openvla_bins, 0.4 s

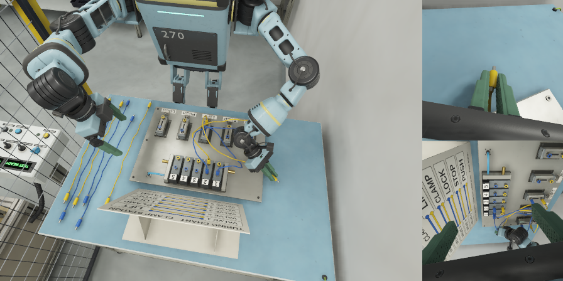R -265 -18 677, 36 45 82, -9 -86 51, 110. L 248 143 942, 62 75 22, -64 65 -41, 11. Base. Camera 911, 1 -51 -86

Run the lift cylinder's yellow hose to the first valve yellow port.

128 128 128 128 128 128 255 110 100 70 153 98 141 1 128 128 128
